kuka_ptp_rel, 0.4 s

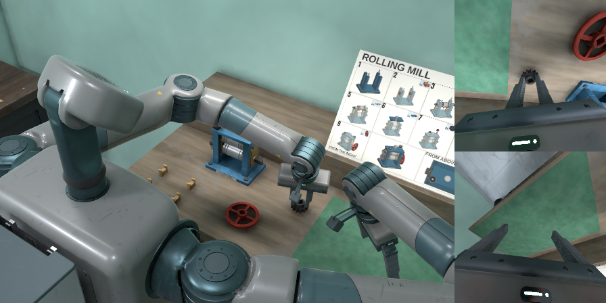R joints 94 70 -96 133 -111 92 -74, 506 -405 118, 25 -23 -94, 67 74 0, 120. L joints 87 -7 -102 78 -110 84 -71, 638 -145 31, 32 12 -94, -34 94 0, 28. Torso joints 700. Base. Camera -285 -490 1008, 65 42 -64, 55 -84 1

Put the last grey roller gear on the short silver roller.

R: PTP_REL {A1 0.00, A2 -0.01, A3 0.00, A4 -0.05, A5 0.01, A6 -0.01, A7 -0.04}
L: PTP_REL {A1 2.96, A2 0.58, A3 2.00, A4 1.36, A5 2.48, A6 2.11, A7 -0.42}
L: GRIP(0.0)
